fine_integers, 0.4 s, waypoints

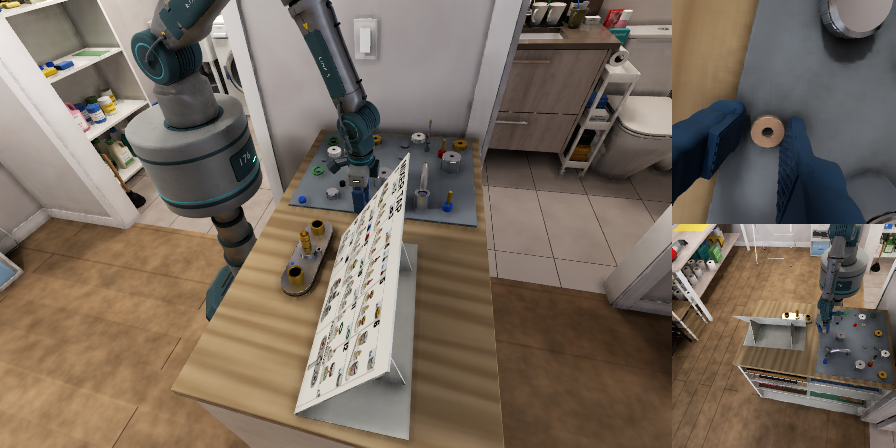R 552 -78 21, 0 10 -100, -1 100 10, 29. Base. Camera 694 -761 615, -23 68 -70, 97 24 -8
55160,-7822,2123,-101,31342,1540,2942,0,0,0

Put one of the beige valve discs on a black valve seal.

55127,-10213,1989,-98,31131,3925,2942,-1,1,1
